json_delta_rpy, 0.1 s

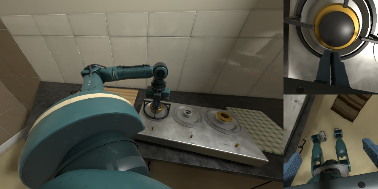R 403 -107 479, 0 0 -100, 0 -100 0, 110. L 336 377 142, 0 0 -100, 73 -68 0, 4. Base. Head 60 34. Camera 73 77 495, 41 72 -56, 87 -50 0

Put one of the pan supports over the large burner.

{"left": {"position": {"x": -0.4, "y": 0.2, "z": -1.2}, "grip": 0.00}}
